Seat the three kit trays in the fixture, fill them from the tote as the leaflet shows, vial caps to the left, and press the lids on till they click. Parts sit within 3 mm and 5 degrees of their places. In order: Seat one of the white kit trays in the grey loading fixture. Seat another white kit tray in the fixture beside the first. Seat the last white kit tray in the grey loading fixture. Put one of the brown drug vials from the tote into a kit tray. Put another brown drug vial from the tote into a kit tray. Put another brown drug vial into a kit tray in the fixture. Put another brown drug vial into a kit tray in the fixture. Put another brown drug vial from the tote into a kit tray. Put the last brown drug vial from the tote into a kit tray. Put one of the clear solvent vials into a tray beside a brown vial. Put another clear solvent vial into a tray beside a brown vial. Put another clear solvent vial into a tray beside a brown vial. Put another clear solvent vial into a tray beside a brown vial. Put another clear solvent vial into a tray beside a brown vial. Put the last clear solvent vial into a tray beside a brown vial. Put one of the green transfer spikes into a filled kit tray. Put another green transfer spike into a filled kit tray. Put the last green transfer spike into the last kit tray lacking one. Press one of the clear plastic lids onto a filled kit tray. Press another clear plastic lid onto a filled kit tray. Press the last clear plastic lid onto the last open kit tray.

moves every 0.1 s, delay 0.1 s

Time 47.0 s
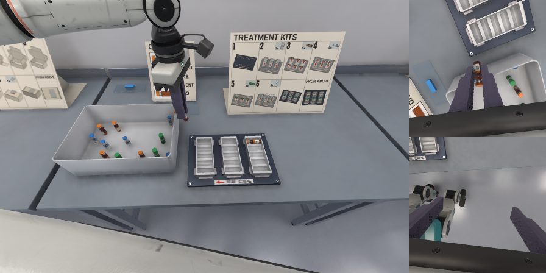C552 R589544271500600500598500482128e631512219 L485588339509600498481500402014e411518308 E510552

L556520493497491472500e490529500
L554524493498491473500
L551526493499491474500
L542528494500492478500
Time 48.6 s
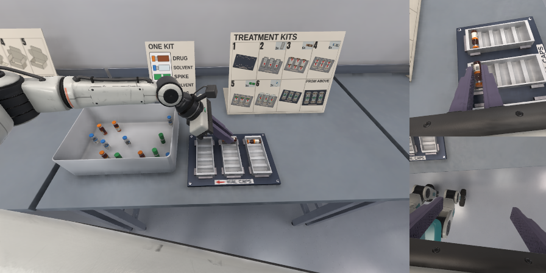C552 R589544271500600500598500482128e631512219 L522611334566575502503500400014e408546307 E510552

L500501500
hold
hold
hold
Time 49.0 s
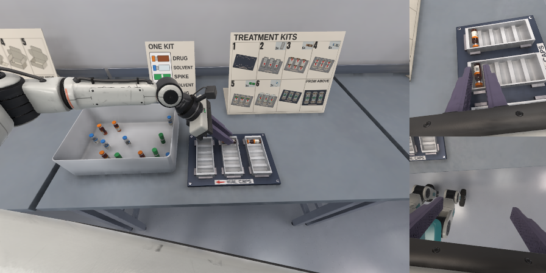C552 R589544271500600500598500482128e631512219 L521612334566575502503500400021e407547307 E510552

hold
hold
hold
L500499500e501496501
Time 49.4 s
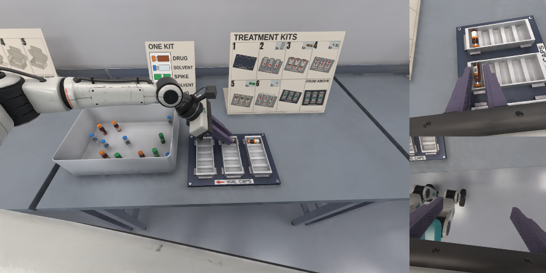C552 R589544271500600500598500482128e631512219 L522612334566575502503500400021e407547307 E510552

L500494500
L499487500500500501500
L490477499499498505500
L478470497499495509500
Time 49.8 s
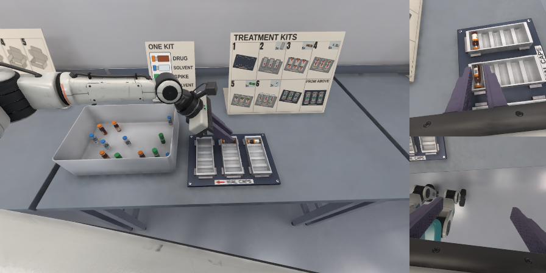C552 R589544271500600500598500482128e631512219 L521608334565576502504500400021e407544307 E510552

R500500500 L463471494499491516500
L451476493497489522500e491459495
L444482492495487525500e495462495
L441487491494486526504e498469495
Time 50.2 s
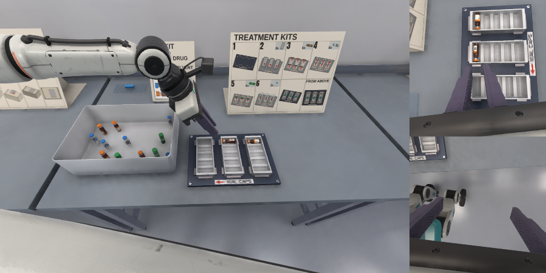C552 R589544271500600500598500482128e631511219 L503596332543590508518500402021e403530306 E510552

L440492491492486526500e500475496
L439494491491486526500e504480498
L439497492489486526500e504485499
L439499491488486525500e507490501
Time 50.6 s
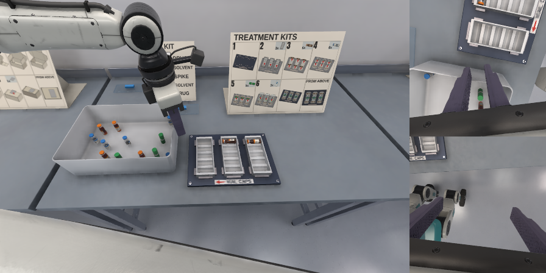C552 R589544271500600500598500482128e631511219 L477592328505600502539500408025e402519304 E510552

L439501491487486525500e506495502
L439503491486486524500e504499502
L439505491484486523500e504504503
L440507491483486522500e503510504
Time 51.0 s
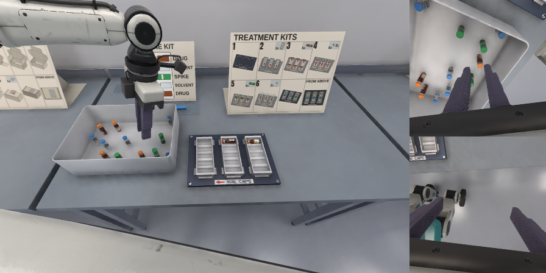C552 R589544271500600500598500482128e631511219 L451593324472594480558500418025e403516304 E510552

L441512491482486521500e503515505
L442515492482487519500e504518506
L451519493485489516500e505519506
L462521494488492512500
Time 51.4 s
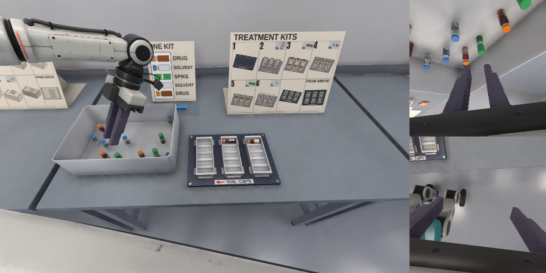C552 R589544271500600500598500482128e631512219 L425598321455574450573499432025e404522305 E510552

L477519496492495508500
L489515498
L496508500
L499503500500500501500
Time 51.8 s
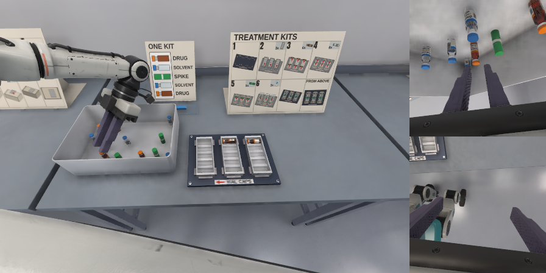C552 R589544271500600500598500482128e631512219 L417605319452564440578500437025e406529307 E510552

hold
hold
L500504501
L500510501
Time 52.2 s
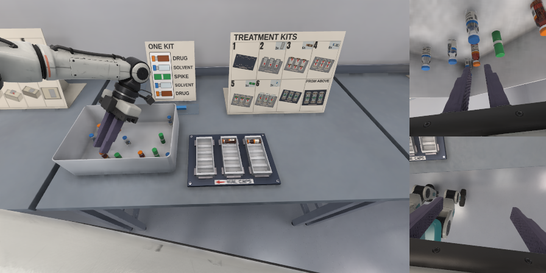C552 R589544271500600500598500482128e631511219 L417605319452564440578500437025e406530307 E510552

L500517501
L500521501
L500519500
L500513500500500499484
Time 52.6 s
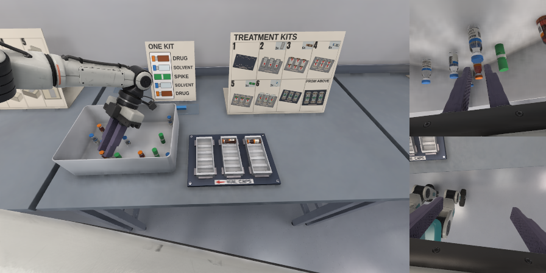C552 R589544271500600500598500482128e631511219 L417613320452564440578500437025e408533308 E510552

L500506500
L501502500
hold
hold
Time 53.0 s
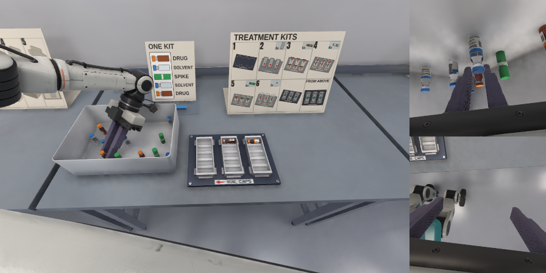C552 R589544271500600500598500482128e631511219 L417616320452564440578500437015e408535309 E510552

hold
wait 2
L500494500500500500492
L501486500501501500500
L505474499502501499500e493481496
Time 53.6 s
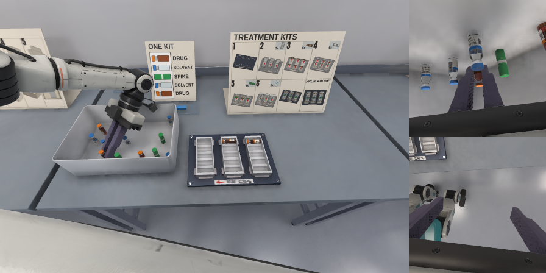C552 R589544271500600500598500482128e631511219 L417615320452564440578500437015e408535308 E510552

L511465498503502497500e491474494
L524462496507506493500
L538463495511509489500
L548469494514511486500
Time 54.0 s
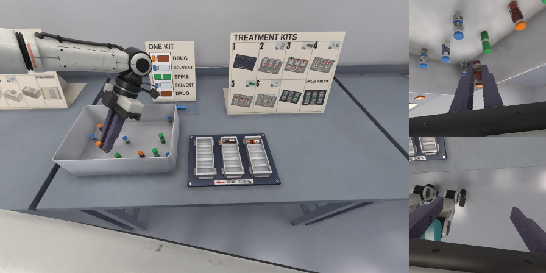C552 R589544271500600500598500482128e631512219 L425599319453574451573500431014e404525306 E510552

L553476494515512483500
L556482494514512481500e498482494
L559486493514513480500e499485495
L560490493513513479500e500491497
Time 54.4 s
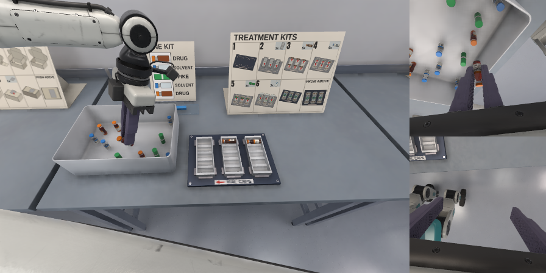C552 R589544271500600500598500482128e631511219 L448589316468592478559501419014e401515302 E510552

L561493494512513477500e499496498
L561496494511514476500e498500499
L561499493511514476500e499505501
L561503493509514475500e497511502
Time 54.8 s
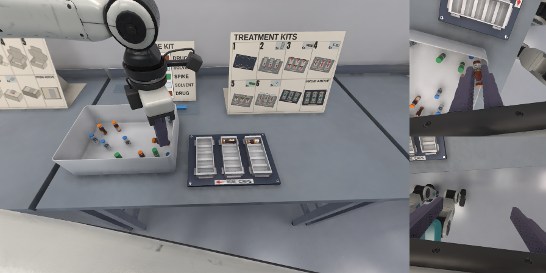C552 R589544271500600500598500482128e631511219 L474586313498600500540501409014e402512302 E510552

L561506494508514474500e497516503
L561510494507514474500e497522505
L560515494505514474500e501530507
L557522494504513475500e501534507
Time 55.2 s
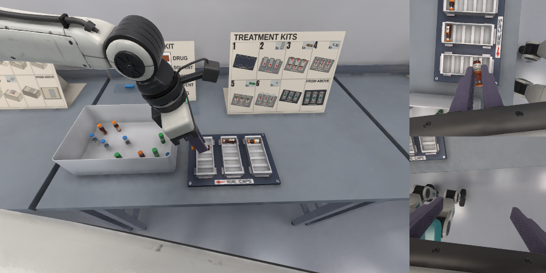C552 R589544271500600500598500482128e631511219 L501589310535593508520500402014e402518304 E510552

L552528495503512477500
L539533496502510482500
L525534498501506488500
L513528499500503494500
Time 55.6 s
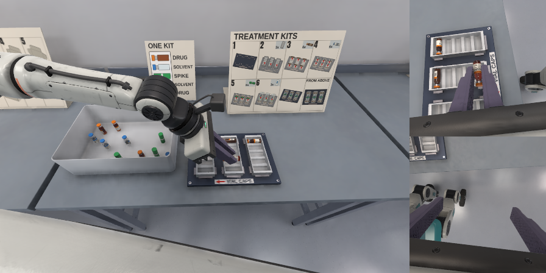C552 R589544271500600500598500482128e631511219 L520601307561579502504500400014e404533307 E510552

L505519500500501497500
L501510500
hold
hold
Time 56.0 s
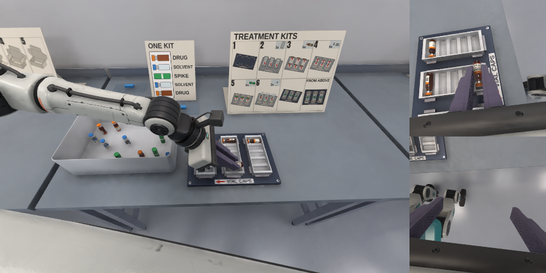C552 R589544271500600500598500482128e631511219 L522607307565576501502500400014e405540307 E510552

hold
L500506501
L499510501500500499500
L499509500
L500505500500500499515
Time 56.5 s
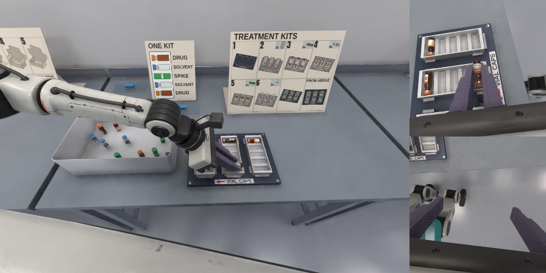C552 R589544271500600500598500482128e631511219 L522610307565576501502500400014e405542307 E510552

L501502500501500500507
hold
hold
hold
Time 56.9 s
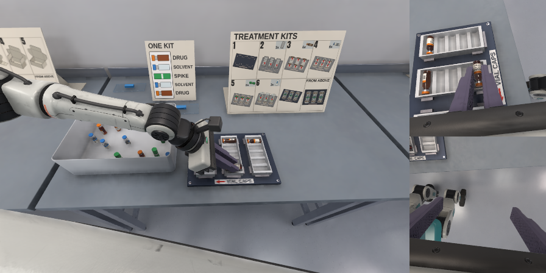C552 R589544271500600500598500482128e631511219 L522611307565576502503500400020e405543307 E510552

hold
hold
hold
L499494500
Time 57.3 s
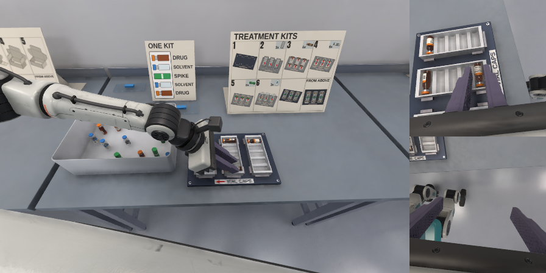C552 R589544271500600500598500482128e631511219 L522611307565576502502500400021e405543307 E510552

L497487501499499501500
L488481503499493507500
L476478504499487513500
L467478505497482518500e504466502
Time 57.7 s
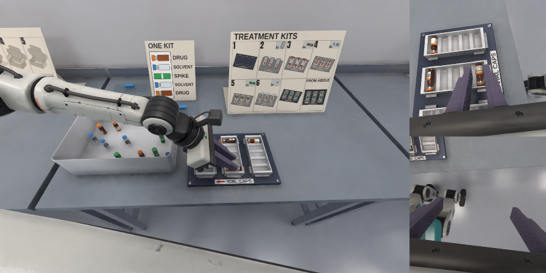C552 R589544271500600500598500482128e631511219 L520606308562578504507500400021e404539307 E510552

L461480506495479521504e510464503
L459483507493478522500e511466502
L458486507491478522500
L458487507489478521500
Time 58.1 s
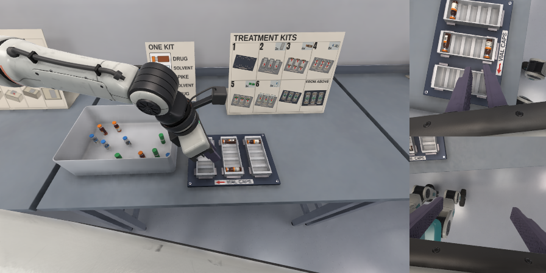C552 R589545271500600500598500482128e631512219 L504598311534593513536500407021e406525307 E510552

L458487507488478520500
L458490507486478519500
L458492507485478518500
L458494506484478517500e502495500
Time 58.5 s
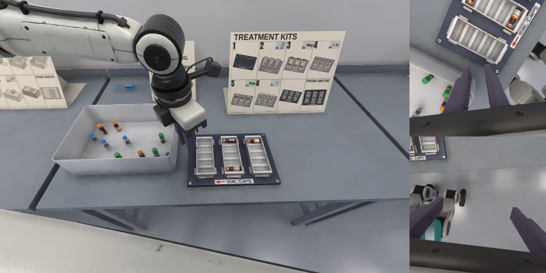C552 R589544271500600500598500482128e631511219 L486592314503600501565499424025e409518307 E510552

L458496506482478515500e500499500
L458499507481478513500e497506500
L458503507480478512500e495511500
L459509507480478510500e495515501
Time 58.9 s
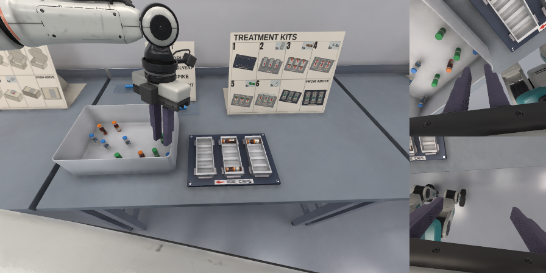C552 R589544271500600500598500482128e631512219 L467590317485595472586499450025e408518307 E510552

L461515507480479508500
L467524505484484506500
L477530504489488504500
L488525502494494502500
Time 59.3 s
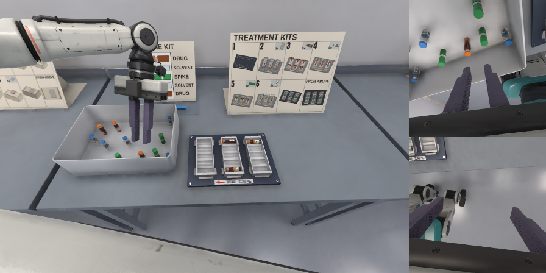C552 R589544271500600500598500482128e631512219 L451597319487580442598500478025e407527307 E510552

L495517501498498501500
L499509500
hold
hold
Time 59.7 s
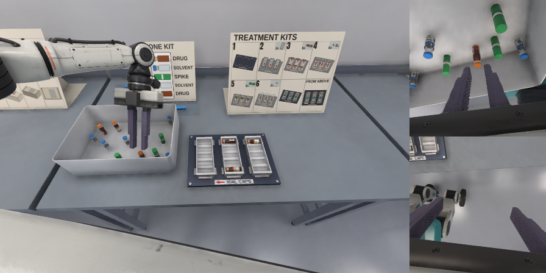C552 R589544271500600500598500482128e631512219 L447605320490576436599500485025e407533308 E510552

hold
hold
L500505501
L500511501
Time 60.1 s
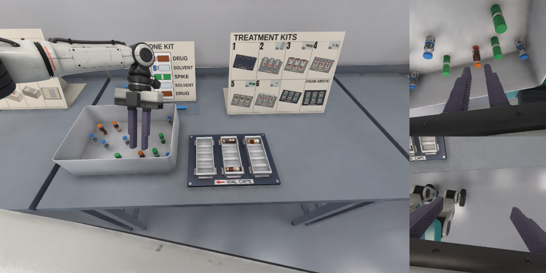C552 R589544271500600500598500482128e631512219 L447606320490577437599500485025e407533308 E510552

L500517500
L500521500
L500519500
L500513500500500499484e502504501
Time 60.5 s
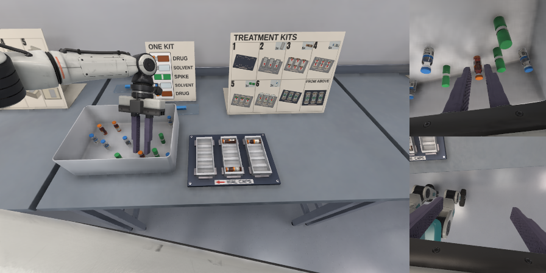C552 R589544271500600500598500482128e631512219 L447613320490576436599500485025e408536309 E510552

L500506500e502498501
Le500500500
L501500500
hold
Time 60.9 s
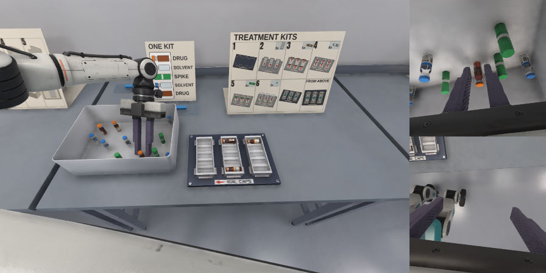C552 R589544271500600500598500482128e631511219 L447615320490577436599500484025e409537309 E510552

hold
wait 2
L500493500
L501485500501501500500
L504472500502502500500
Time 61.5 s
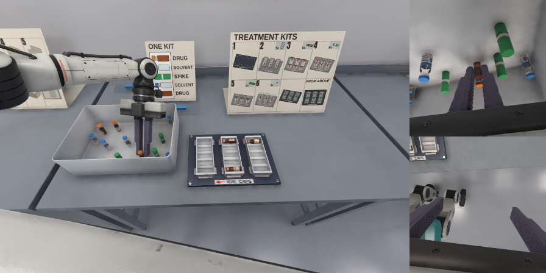C552 R589544271500600500598500482128e631511219 L447615320490577436599500484015e409537309 E510552

L509461499504504500500e497477498
L520455497509508498500e499470498
L531455495513512496500e503468498
L541462495517516494500
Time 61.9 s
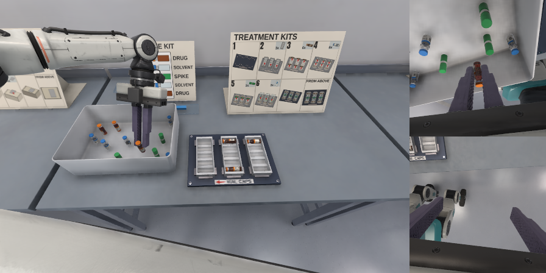C552 R589544271500600500598500482128e631511219 L452599320487582444597500477015e407527308 E510552

L547472494520519492500
L551482493521521490500
L552488494520521488500
L552494494519521486500e511488501
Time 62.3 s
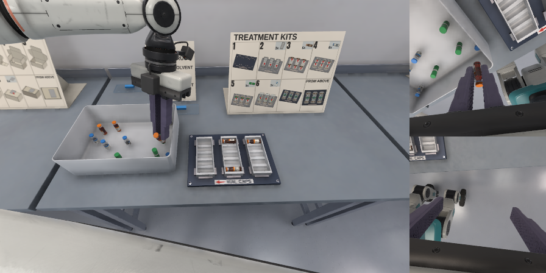C552 R589544271500600500598500482128e631511219 L472586317485596475587501451015e412516307 E510552

L552498494518521484500e508490500
L552502494517521482500
L552506495516521481500
L552509495514521480500
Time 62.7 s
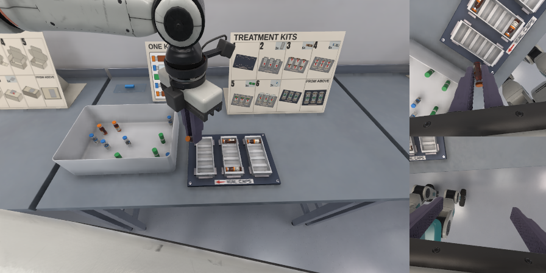C552 R589544271500600500598500482128e631512219 L492584314501600502570501428015e417512308 E510552

L552511494512521479500
L552514494510521477500e496526505
L552517494509522476500e496531504
L551522495507522476500
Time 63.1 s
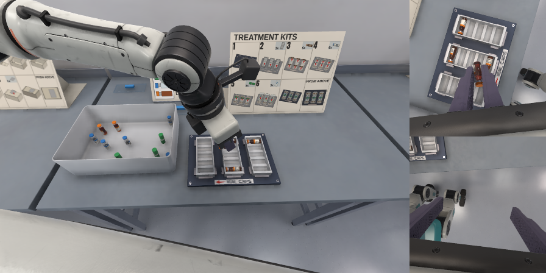C552 R589544271500600500598500482128e631511219 L518589311539591517540500408015e418520311 E510552

L550526495506521476500
L542530496504517479500
L532532497502513484500
L518527499501508490500
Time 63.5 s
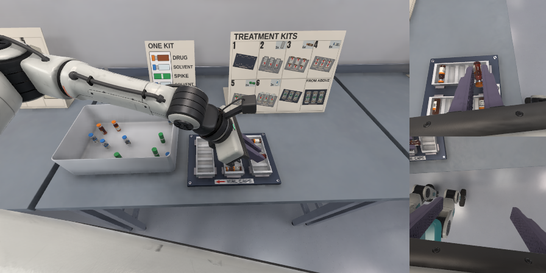C552 R589544271500600500598500482128e631511219 L539599308570571507510500400015e418538312 E510552

L506520501
L500512502
hold
hold
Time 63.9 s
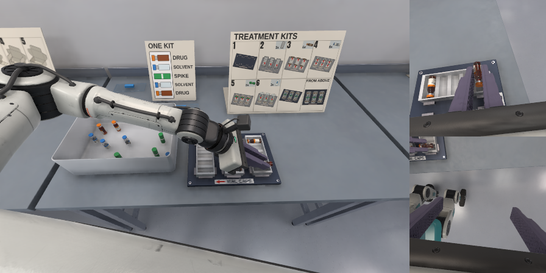C552 R589544271500600500598500482128e631511219 L545607308577564502502500400015e420546312 E510552

hold
hold
hold
L499505500500500499500
L499509499500500498500
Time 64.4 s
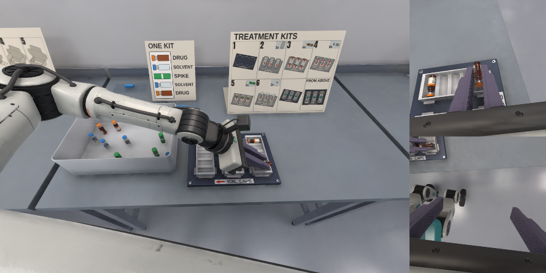C552 R589544271500600500598500482128e631511219 L544607308577564502503500400015e420546311 E510552

L500508500
L500505500500500500515
L500502500500500500506
hold
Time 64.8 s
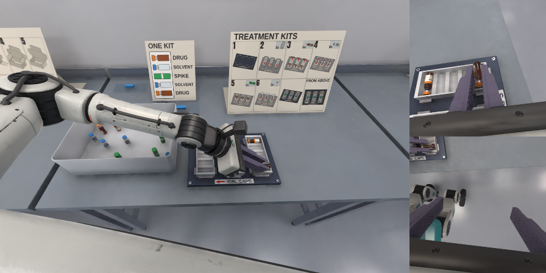C552 R589544271500600500598500482128e631511219 L544610308578563502503500400015e419549311 E510552

L500500500
hold
hold
hold
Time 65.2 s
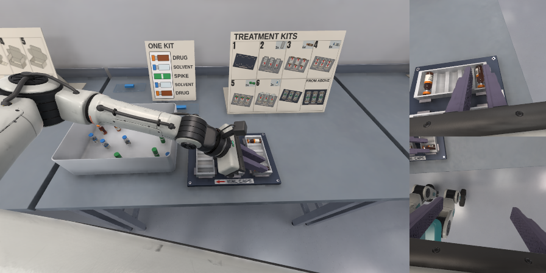C552 R589544271500600500598500482128e631511219 L544611308578563502503500400021e419550311 E510552

hold
hold
L500499500
L500493500
L498486501500501501500e500482503
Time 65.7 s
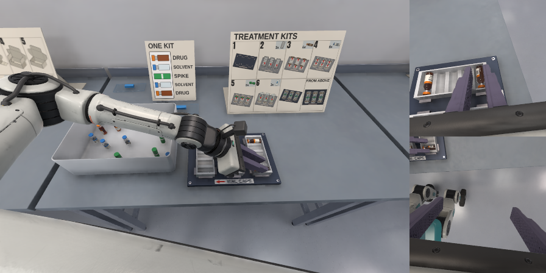C552 R589544271500600500598500482128e631511219 L544611308578563502503500400021e419550311 E510552

L488478504500502505500e497463504
L477473509500504510500e491453502
Re500500501 L462475514500507516500e485462497
L451478516501510521500e483470494
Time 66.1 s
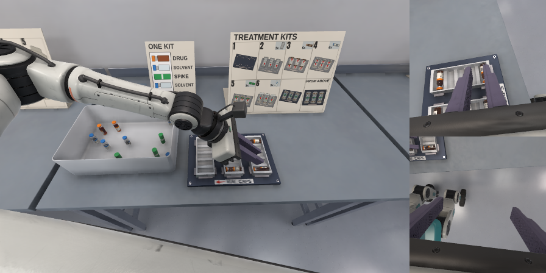C552 R589544271500600500598500482128e631511219 L539602310573569500500501400021e417537312 E510552

L444483516501512523500e487474494
L443486517502512524504e493475495
L442490519504512524500e498476496
L441494519505512524500e502479497
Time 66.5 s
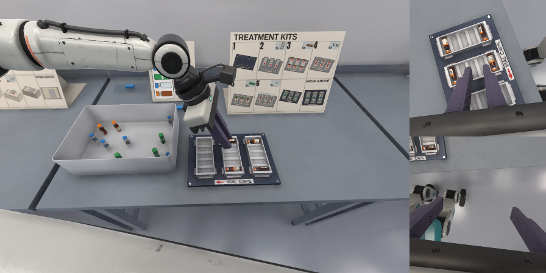C552 R589544271500600500598500482128e631512219 L516594317547588493484501401021e411525309 E510552

L441496520506511525500e503479497
L441497520507511525500e504481497
L440498520508512524500e501484496
L440499520509512523500e498486495
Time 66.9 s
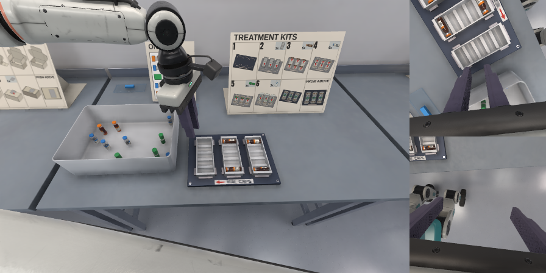C552 R589544271500600500598500482128e631512219 L487592327508600498465501406025e411516307 E510552

L440501520510511523500e496489495
L440502520511511523500e495489494
L440503521513511523500
L440505520514512522500
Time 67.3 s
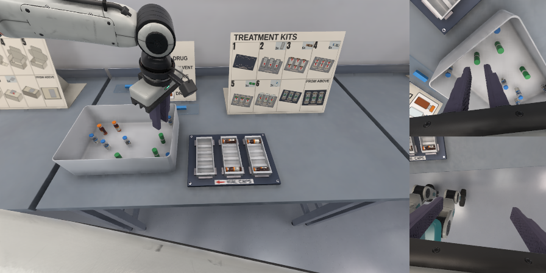C552 R589544271500600500598500482128e631512219 L462592335476596515449500414025e408511304 E510552

L441507520514512521500
L441508520515511520500e484502492
L442510520515511519500e479509491
L444513519515511518500e473528491
